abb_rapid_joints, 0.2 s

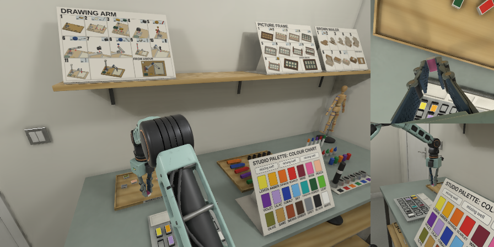R joints -11 43 -4 77 3 60 -26, 615 84 86, 1 0 -100, 54 -84 0, 18. Torso joints 344. Base. Camera 8 104 667, 87 -30 -39, -33 -95 0
MoveAbsJ [-10.6,42.6,-3.8,77.2,2.9,59.8,-26.2], vmax, fine, tool0;
g_MoveTo 17.9;
Set_torso [343.6];
Set_base [0.0,0.0,0.0];

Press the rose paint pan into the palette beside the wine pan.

MoveAbsJ [-8.6,37.5,-5.6,85.9,3.7,57.0,-23.9], vmax, fine, tool0;
g_MoveTo 8.3;
